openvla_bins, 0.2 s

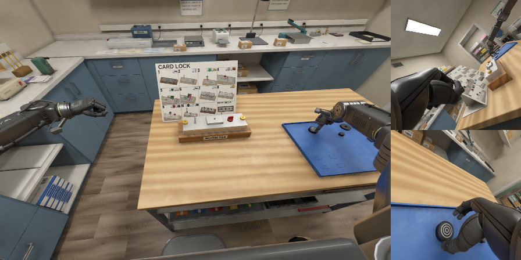R 624 -21 696, 0 67 74, 59 -60 54, 54, tips 12 6 105, 20 73 105, 5 73 105, -8 34 56, -18 33 50. L -365 -73 571, 59 23 77, -67 68 31, 0, tips 29 -54 85, 17 -35 54, 4 -34 54, -8 -32 49, -19 -32 46. Base. Head -5 48. Camera 548, 0 -67 -75

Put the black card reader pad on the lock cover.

126 134 134 129 127 129 171 128 128 128 128 128 128 128 128 128 128 128 128 128 128 128 128 128 128 128 128 128 0 128 128 128 128 128 128 128 128 128 128 128 128 128 128 128 128 128 128 128 128
